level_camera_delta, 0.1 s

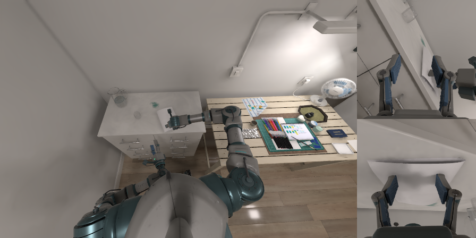R -57 833 466, -18 90 41, -92 -1 -40, 66. L -173 804 292, -39 9 92, 49 -82 28, 55. Base. Head -15 58. Camera 1700, 0 85 53, 100 0 0

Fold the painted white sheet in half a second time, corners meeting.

R500513500500500500500 L500500500 E501500
